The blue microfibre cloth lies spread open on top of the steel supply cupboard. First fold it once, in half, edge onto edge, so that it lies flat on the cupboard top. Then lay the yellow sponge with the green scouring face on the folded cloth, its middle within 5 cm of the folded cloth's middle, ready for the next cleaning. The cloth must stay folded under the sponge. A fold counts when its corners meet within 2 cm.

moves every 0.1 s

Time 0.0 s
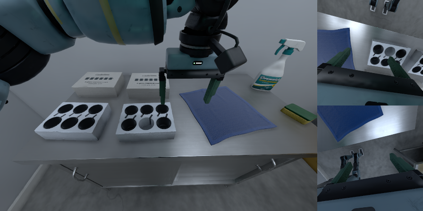C544 R604539286499600501600501502110e638502218 L521551309500600500400500497110e447509293

R500500500500500500460 L500500500500500500460
R501502507500503500460 L502502502499495500460
R503505517500509499460 L506504506496488500460
R505508524500513499460 L509506509495484500460
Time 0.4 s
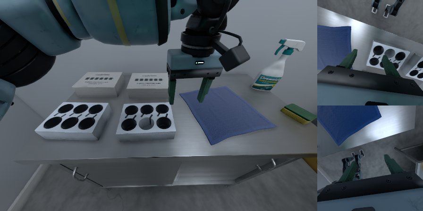C544 R605541291500600501600500493073e637500220 L523552311501600496401500485066e448509293

R505509525500513500460 L510506510495483499460
R505508525500513500461 L510506509495482498469
R504508525500513500500 L510506509495482498500
R504508525500513500500 L510506510495482498500
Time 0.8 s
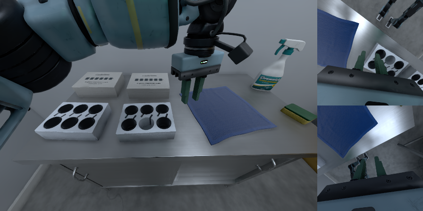C544 R607544302500600500596500473027e633495228 L527555315505599489409500460027e453512294

R504509525500513500500 L510506511495483498500
R504509524500513500500 L510507511496483497500
R505509524501513500500 L510507511496482497500
R505509525501513500500 L509507511496482496500
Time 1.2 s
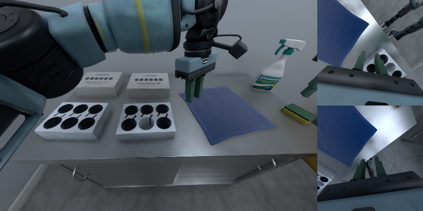C544 R609548312500600500589500455027e630492237 L532557320512598484423499437027e456516295

R504510525500513500500e489494521 L510507511496483496500
R504511525500513500500e488495522 L510507512497483496500
R504510525500513500500 L510508511497482496500
R505511524500512500500 L509508511497482496500
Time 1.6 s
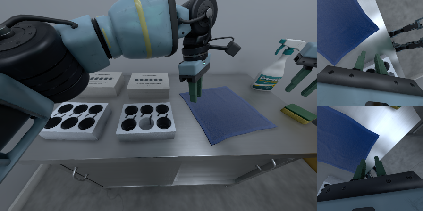C544 R611553323500600499578500438027e624491247 L536561325523596484442500418027e457519296

R504511525501512500500e497509522 L509508512497483495500
R504512525501513500500e498512523 L509509512498483495500
R505513525500513501500e497511523 L509509512498482495500
R504513525500513500500e496512523 L509509512498483495500
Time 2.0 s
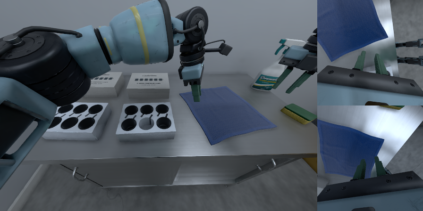C544 R613559335499600499565500424027e623495257 L540565330533593488466500406027e456522297

R504514525500513500500e495513523 L509510512499483495500
R505515524500513500500 L509512512499482495500
R505515525501513500500e493514523 L509511512499482495500
R504518525501513500500e494518523 L508513512500483494500e495502502
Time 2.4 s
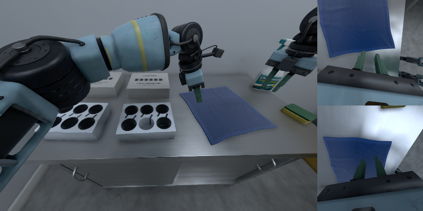C544 R615565345499600499548500412027e620500268 L544570335543590496492499400027e455524298

R504520525500513500500e493520524 L509514512500483494500
R504523525500513500500e493522524 L509517512500482495500
R504529525500513500500e491524524 L509521512501482495500
R504533520501510500500 L507525510501486495500
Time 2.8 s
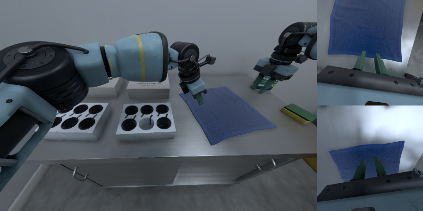C544 R617577356498600499530499405027e616511279 L548578340549587509518500402027e453526298

R503534514501507500500 L504525507501490497500
R501524508500504500500 L502518503501495499500
R500511503 L501508500500498499500
R500501501501500500500
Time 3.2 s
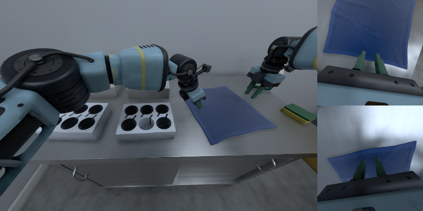C544 R617585359498600499526499403027e614517284 L549585342550586513525500403027e453529299

hold
hold
hold
R501512501 L501510501
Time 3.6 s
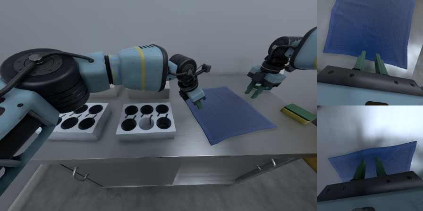C544 R617586359498600500526500403027e614516283 L549585342550585513525500403027e453529299

R501522502 L502521502
R501526503 L503525501
R501522502 L502521501
R500517501 L501516500501500500500
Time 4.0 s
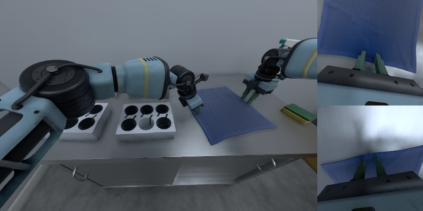C544 R618596360498600499526500403027e614521285 L550595342550585513525500403027e454534300

R500512500 L500512500
R500507500 L500506500
R500503500500500500490 L499503500500500501490
hold
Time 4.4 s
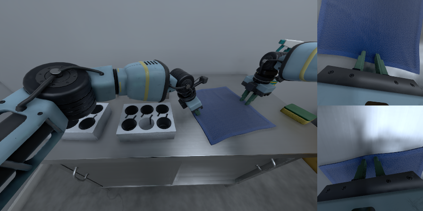C544 R618598360498600500526501403017e614522286 L550596342550585514525501403021e454535300

R500502500499500500490 L500502501499500500490
R500502500499500500492 L500502501499500500491
R500502500500500500494 L500501501500500501491
R501501500500500500500 L500501500500500501495
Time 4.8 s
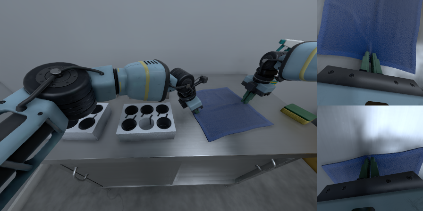C544 R618597360498600500526500403005e614522286 L550596342550586513525500403004e455535300

hold
hold
hold
R500490500 L499490500
R500477500e502493496 L499477501
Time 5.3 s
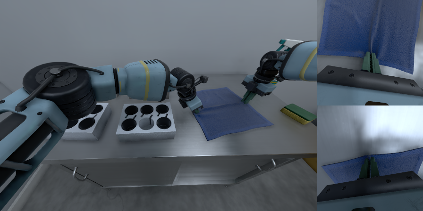C544 R618596360498600499526500403005e614521286 L550595342550586513525500403003e454535300

R499463500500502500500e502490494 L498462504500500500500
R499454499500504499500e498484495 L497454506500500499500
R499451500500505499500e494482496 L496450510501501498500
R497451501500507499500e491483498 L495451514501501497500
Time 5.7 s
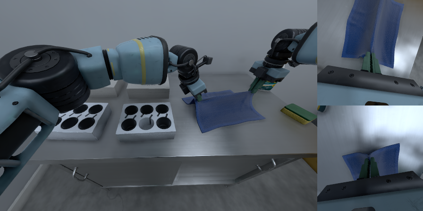C544 R617577360499600500521500402005e613515283 L548576345551585514525500403003e454527299

R496453501500509499500e492488500 L494453517500501497500
R496455501500510499500 L493455519501501497500
R497462500500509499500 L493461518501500497500
R497470500500507499500 L494470516501500497500
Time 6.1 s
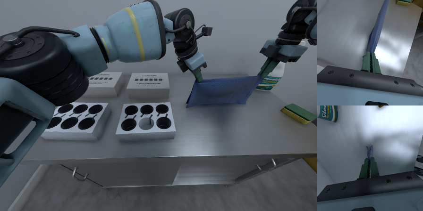C544 R616558361500600500507500400005e609510284 L546556353555582514524500403003e456522297

R498484500500505499500 L496484510
L499495503
hold
hold
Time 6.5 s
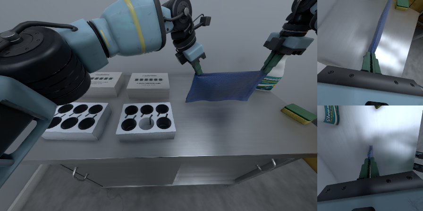C544 R615554360501600500503500400005e607508284 L545552355557581514524500403003e457521296

hold
hold
hold
hold
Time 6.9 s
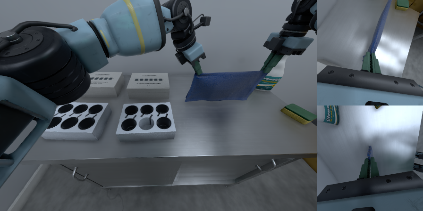C544 R615554360501600500503500400005e607508284 L545552355557581514524500403003e457521296

R502505486499499500500 L501506486499501501500
R504511472 L502511471499502502500
R505516461 L502516460500502503500
R504521456500499500500 L502521456499502503500
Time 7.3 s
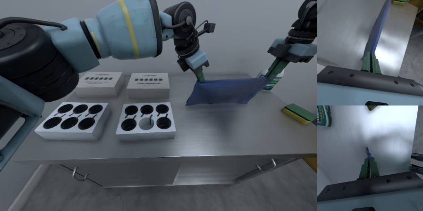C544 R616558350500600500504500400005e618505273 L545556345555583513522501403003e450519297

R503526454e540506457 L502527455499502503500e484493499
R503530456e537513460 L502529457499502503500e489493498
R504532457500499500500e532516463 L502531458499502503500e494495498
R504533459 L502533459499502503500
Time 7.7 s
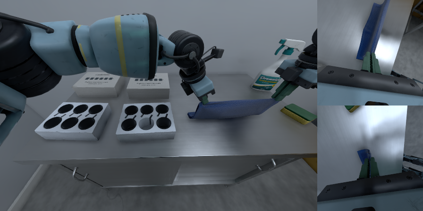C544 R617570331500600500506500400005e633509256 L547569326552585511520500402003e445516296

R503535460 L502535461499502503500
R503537462499499500500 L502536463499502503500
R503535466 L502535467499502503500
R503530472 L502530472500502503500
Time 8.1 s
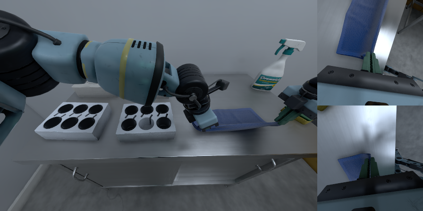C544 R618585315500600500507500400005e643521242 L548584309549587508517500401003e446516296

R502523479 L501523480
R501517485500500500500 L500517486
R501509492 L500510492499501501500
R501503498500500500522 L500504498499501501524
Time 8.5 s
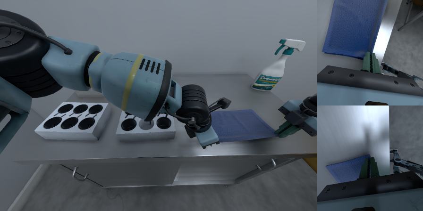C544 R618593308499600500507500400005e647530236 L548591303548587508516500401003e449517296

hold
hold
L500499500
hold
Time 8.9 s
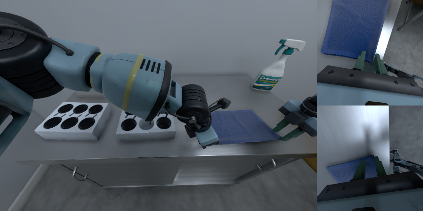C544 R619593308499600500507500400027e647530237 L548592303547588507515500401027e449517296

hold
R500494500 L497489500
R501487500499499500540 L494476499501500500500e492485495
R505480502499499500540 L491463498e487478492
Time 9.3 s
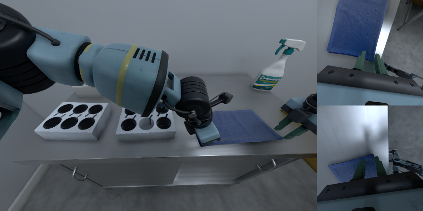C544 R619589308500600499508499400035e647529236 L546585302547588508515500401027e447514295

R512476507500498500540 L488458496
R524478515500495500540 L487464496
R536483522500493500540 L489475496
R542490526500492500539 L491485496499501501500
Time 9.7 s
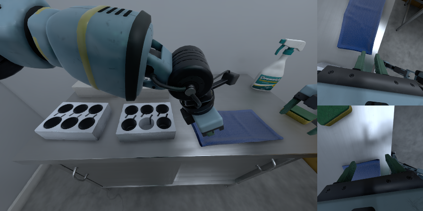C544 R632580316499600499516499401093e645523239 L541570300547588508515500401027e440507292

R543493527500492499500 L492491496
R543495527501492499500 L492496497500501501500
R543497527501492499500 L493498496
R544499527501492499500 L494499496500501500500
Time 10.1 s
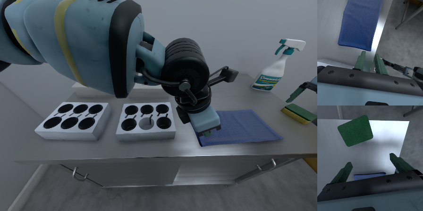C544 R651579328501600500528500404110e640518250 L538569299546588507514500401027e437505292

R543501527500492499500 L494499497
R536505523500493499500 L495500497
R527507518501495499500 L496500497500501501500
R516505509
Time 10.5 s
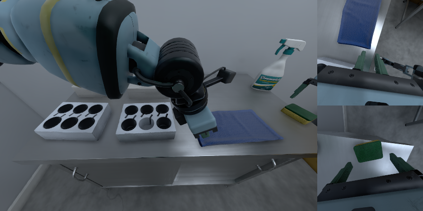C544 R665580336501600500536500407110e633520265 L536568297546589506513501401027e435505291

hold
R500500500500499500500
hold
R500501501
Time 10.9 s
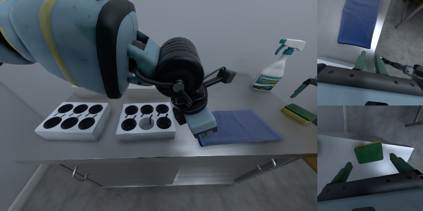C544 R665581337501600500537500407110e633521266 L536568298546589506513501401027e435505291

hold
hold
R501512500500501500500
R502524500
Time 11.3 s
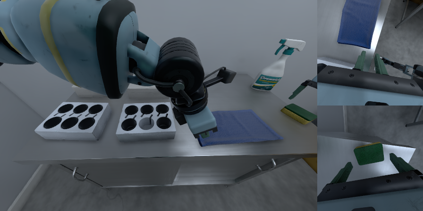C544 R666584337501600500536500407110e633522267 L536568298546589506513501401027e435505291

R502529500500501500500
R501526500
R500520499
R500514500
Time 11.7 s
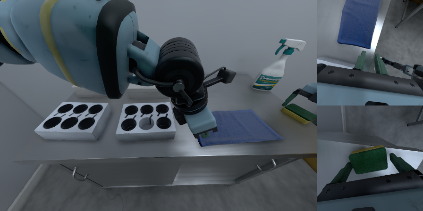C544 R666594337501600500536500407110e634526267 L536568298546589506513501401027e435505291

R500508500
hold
hold
R500499500500500500475
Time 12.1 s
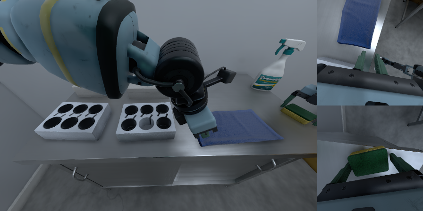C544 R666596337501600500536500407110e634527267 L536568298546589506513501401027e435505291

hold
hold
hold
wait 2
R500499500
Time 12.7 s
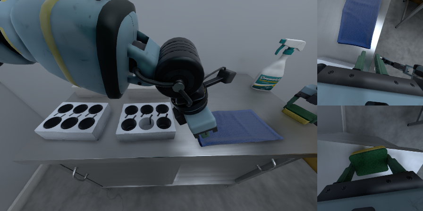C544 R666596337501600500536500407086e634527267 L536568298546589506513501401027e435505291

R498490500
R495480499500498500500
R485473497500494499500
R475472495500491500500e507486480
